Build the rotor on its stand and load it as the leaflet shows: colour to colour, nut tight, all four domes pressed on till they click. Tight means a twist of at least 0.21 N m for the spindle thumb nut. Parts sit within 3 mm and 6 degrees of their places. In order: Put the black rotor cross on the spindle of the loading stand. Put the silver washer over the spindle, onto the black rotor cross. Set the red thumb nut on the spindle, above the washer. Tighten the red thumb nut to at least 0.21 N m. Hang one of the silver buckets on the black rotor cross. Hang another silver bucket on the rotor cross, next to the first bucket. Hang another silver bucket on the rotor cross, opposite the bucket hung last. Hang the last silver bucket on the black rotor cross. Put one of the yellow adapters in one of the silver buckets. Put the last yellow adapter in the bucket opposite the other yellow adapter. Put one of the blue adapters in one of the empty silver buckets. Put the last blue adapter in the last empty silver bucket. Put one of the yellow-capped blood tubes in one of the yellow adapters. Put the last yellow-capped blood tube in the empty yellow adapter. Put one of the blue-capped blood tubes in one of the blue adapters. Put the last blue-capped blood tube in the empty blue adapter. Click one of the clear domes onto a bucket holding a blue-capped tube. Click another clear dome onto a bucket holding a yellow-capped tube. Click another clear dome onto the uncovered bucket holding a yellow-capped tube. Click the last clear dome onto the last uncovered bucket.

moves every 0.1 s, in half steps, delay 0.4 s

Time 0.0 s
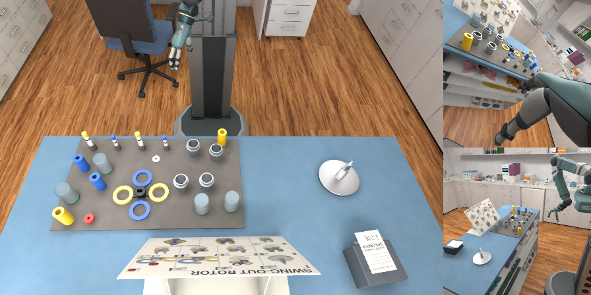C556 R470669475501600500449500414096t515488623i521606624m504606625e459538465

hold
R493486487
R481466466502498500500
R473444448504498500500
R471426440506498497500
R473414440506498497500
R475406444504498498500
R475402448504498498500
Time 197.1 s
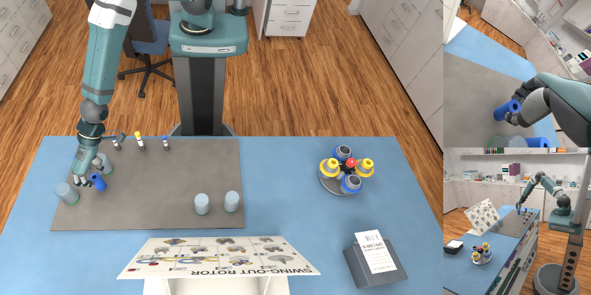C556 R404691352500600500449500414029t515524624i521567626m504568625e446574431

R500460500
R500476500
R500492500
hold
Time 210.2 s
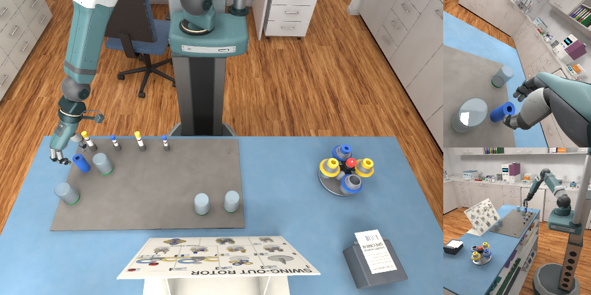C556 R385685370500600500436500423044t515517625i521576625m504577625e439568440

hold
R500500500
hold
Rt500506500i500494500m500494500
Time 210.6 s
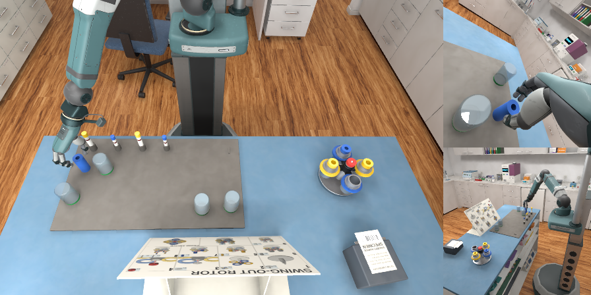C556 R385690370500600500436500423044t515517625i521576625m504577625e438571439

Rt500512500i500488500m500488500
Rt500505500i500495500m500495500
Rt500505499i500497499m500499499
Rt501510497i500495498m500499499
Rt501515496i500491498m500496499
Rt501508499i500494499m500497500
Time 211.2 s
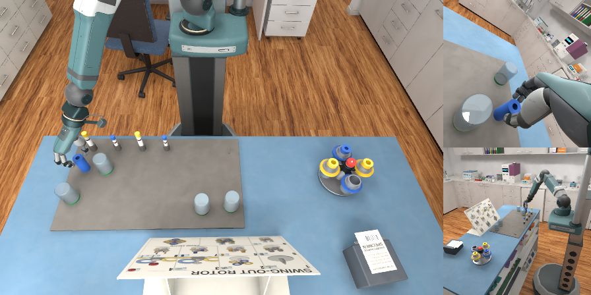C556 R385691370500600500436500423033t515523625i521570626m504571625e438571439

R500498500t500507499i499493499
R500494500m500497499
R500482500
R500468500
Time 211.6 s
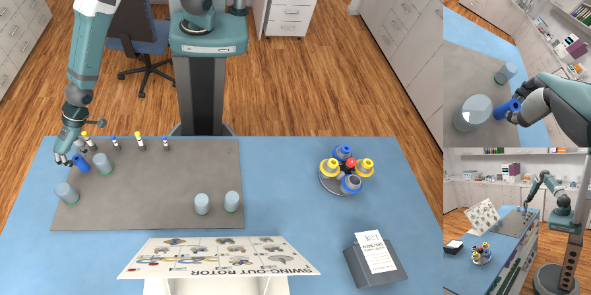C556 R385691370500600500436500423028t515527624i521569625m504569625e438571439

R500460500
R500460500
R500476500
R500492500
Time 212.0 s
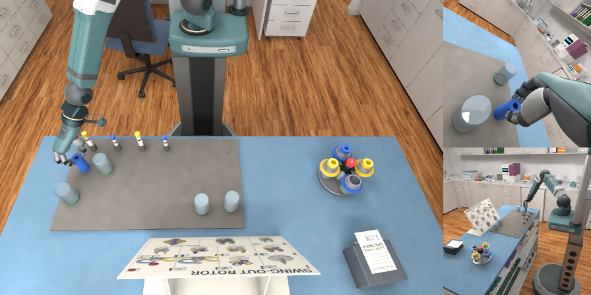C556 R385689370500600500436500423028t515526624i521568625m504569625e438570439

hold
hold
R504468500
R514436499500498500500
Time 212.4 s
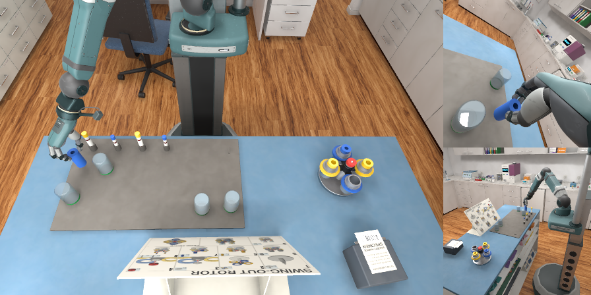C556 R385682370500600500436500423028t515526624i521568625m504569625e440566442

R538422497500494500500t501509497
R562424494500490500500t501509498m500498499
R584440492500486500500
R600462491500484500500t501511498i500493498m500497499
